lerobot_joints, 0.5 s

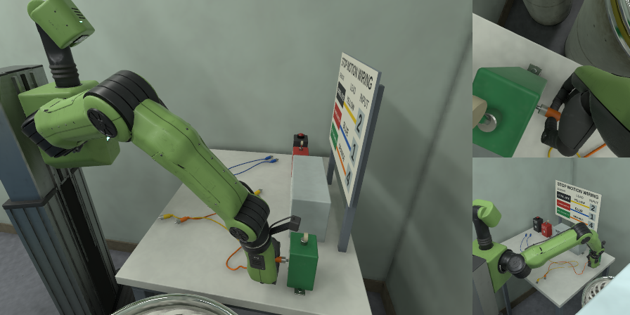R joints -60 141 79 30 -98, 587 -368 899, 46 68 -57, -19 -55 -81, 2, tips 17 34 106, 18 57 108, 6 45 63, -10 43 55. Torso joints 647. Base. Camera 448 -808 1406, 9 89 -45, 99 -11 -2
{"j1.pos": -59.7, "j2.pos": 140.8, "j3.pos": 79.3, "j4.pos": 30.3, "j5.pos": -98.4, "grip.pos": 2, "thumb_x.pos": 17.2, "thumb_y.pos": 33.7, "thumb_z.pos": 106.4, "index_x.pos": 18.5, "index_y.pos": 56.8, "index_z.pos": 107.9, "middle_x.pos": 6.3, "middle_y.pos": 45.3, "middle_z.pos": 62.7, "ring_x.pos": -10.0, "ring_y.pos": 42.7, "ring_z.pos": 55.4, "t1.pos": 646.6, "forward.pos": 0.0, "left.pos": 0.0, "turn_left.pos": 0.0}

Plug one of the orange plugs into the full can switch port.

{"j1.pos": -59.7, "j2.pos": 140.9, "j3.pos": 79.0, "j4.pos": 30.5, "j5.pos": -98.4, "grip.pos": 0, "thumb_x.pos": 18.2, "thumb_y.pos": 43.7, "thumb_z.pos": 101.3, "index_x.pos": 20.4, "index_y.pos": 45.8, "index_z.pos": 100.9, "middle_x.pos": 6.3, "middle_y.pos": 45.4, "middle_z.pos": 62.7, "ring_x.pos": -10.0, "ring_y.pos": 42.3, "ring_z.pos": 55.7, "t1.pos": 646.6, "forward.pos": 0.0, "left.pos": 0.0, "turn_left.pos": 0.0}
